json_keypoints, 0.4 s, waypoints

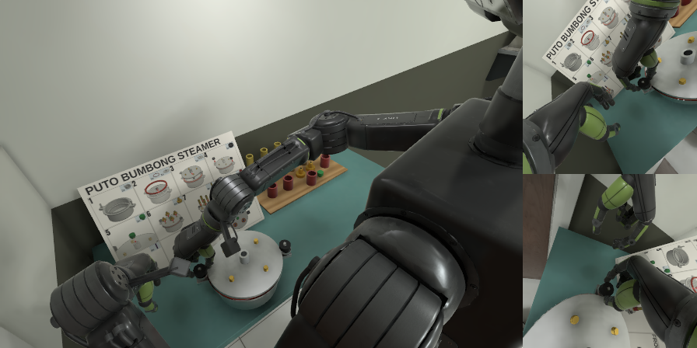R 382 262 929, 0 0 -100, 50 86 0, 11, tips 6 28 125, 22 65 126, 7 44 73, -10 41 66, -21 39 60. L 370 367 971, 0 0 -100, -93 36 0, 36, tips 15 -21 124, 24 -72 125, 7 -72 125, -10 -40 66, -21 -39 60. Base. Camera 11 356 1470, 61 -49 -62, -66 -75 -6
{"right": {"points": [382.2, 261.6, 1049.0, 374.4, 248.6, 929.0, 390.2, 275.6, 929.1], "thumb": [6.5, 28.1, 124.9], "index": [21.8, 65.1, 126.2], "middle": [6.9, 43.6, 73.1], "ring": [-9.9, 40.7, 66.0], "little": [-20.8, 39.2, 59.7]}, "left": {"points": [370.7, 367.3, 1090.6, 344.3, 376.9, 970.6, 396.5, 356.9, 970.5], "thumb": [14.8, -21.3, 124.0], "index": [24.0, -72.3, 124.7], "middle": [6.7, -72.0, 125.0], "ring": [-9.7, -40.5, 66.2], "little": [-20.8, -38.8, 60.0]}, "base": [0.0, 0.0, 0.000]}

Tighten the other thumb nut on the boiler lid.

{"right": {"points": [382.1, 261.5, 1049.4, 374.7, 249.0, 929.4, 389.9, 274.9, 929.5], "thumb": [14.6, 25.2, 124.6], "index": [14.2, 68.5, 125.9], "middle": [6.9, 43.5, 72.4], "ring": [-10.0, 40.8, 65.3], "little": [-20.7, 39.2, 59.8]}, "left": {"points": [370.6, 367.3, 1090.6, 344.3, 376.9, 970.7, 396.2, 357.0, 970.6], "thumb": [15.0, -20.9, 123.9], "little": [-20.7, -38.8, 60.0]}, "base": [0.0, -0.1, 0.000]}
